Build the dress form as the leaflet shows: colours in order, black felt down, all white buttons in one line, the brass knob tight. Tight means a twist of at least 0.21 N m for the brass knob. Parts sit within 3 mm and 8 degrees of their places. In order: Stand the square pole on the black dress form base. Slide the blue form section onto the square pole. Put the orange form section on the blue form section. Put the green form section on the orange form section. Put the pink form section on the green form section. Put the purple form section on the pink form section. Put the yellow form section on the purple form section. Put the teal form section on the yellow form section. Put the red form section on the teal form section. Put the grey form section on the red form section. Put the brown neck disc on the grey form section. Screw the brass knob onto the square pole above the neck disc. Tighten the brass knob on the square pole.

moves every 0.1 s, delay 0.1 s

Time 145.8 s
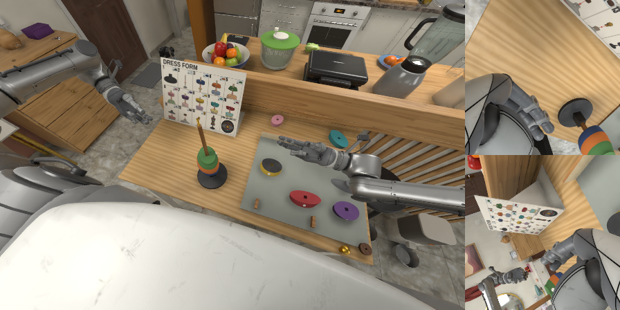C559 R548602327413451503462572558102t509493634i525610635m507610635r489544571e647559253 L415607359581507441506400497027t514477634i525434637m507433637r489457572e358555302

hold
hold
L501499498
hold
hold
L501499498
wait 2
B500499501
B500495511
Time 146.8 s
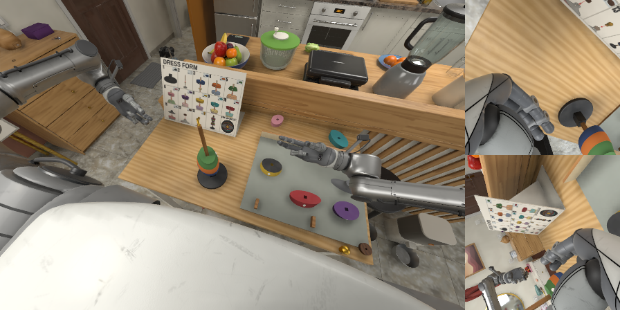C559 R548602327413451503462572558102t509493634i525610635m507610635r489544571e648559254 L415608359581507441506400497027t514477634i525434637m507433637r489457572e358556302

B500487528
L502498498 B500478544
B500473555
R503500497 B500472558
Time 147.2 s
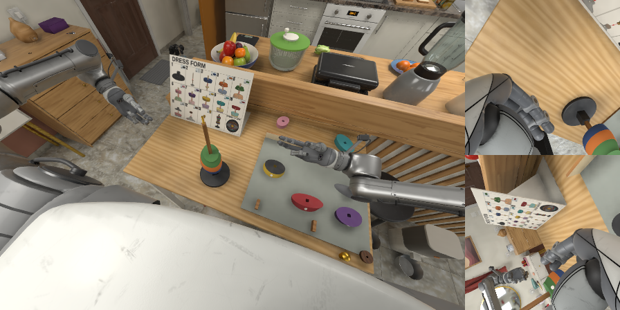C559 R549602326413451503462572558102t509493634i525610635m507610635r489544571e649559256 L416608359581507441506400497027t514477634i525434637m507433637r489457572e359555298

B500474553
B500480541
B500489523
hold
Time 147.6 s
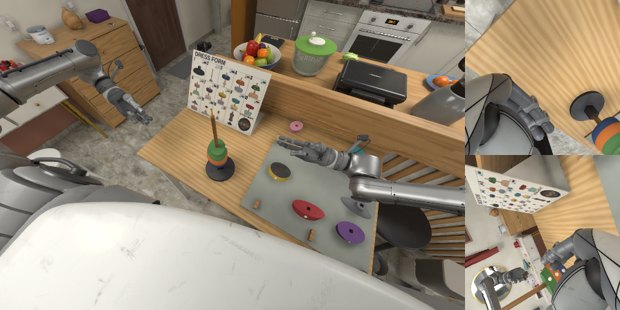C559 R548602327413451503461572558102t509493634i525610635m507610635r489544571e647559255 L415607359581507441507400496027t514477634i525434637m507433637r489457572e357556302

hold
hold
hold
hold
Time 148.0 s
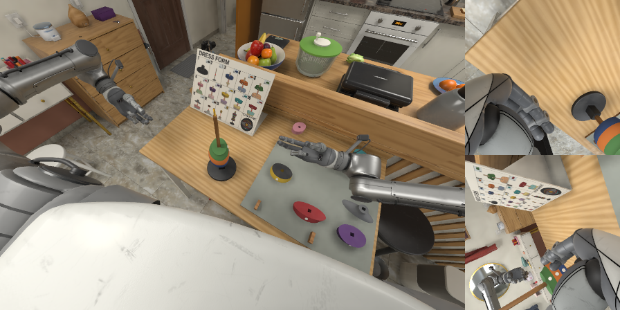C559 R549602327413451503462572558102t509493634i525610635m507610635r489544571e648559253 L416608359581507441506400497027t514477634i525434637m507433637r489457572e358556302

hold
hold
hold
R499500498504498499500t500503500i501498500m500498500
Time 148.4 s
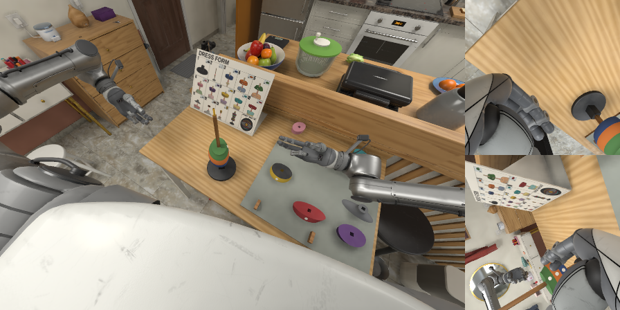C559 R549602327413451503462572558102t509493634i525610635m507610635r489544571e647559253 L415607359581507441506400497027t514477634i525434637m507433637r489457572e358556302

R498501498509497498500t501506500i501494500m500494500
R497502498513495496500t501509500i500491500m500491500
R497503497515494496500t501504500i500495500m500495500
R497503497517493496500t501505500i500496500m500495500
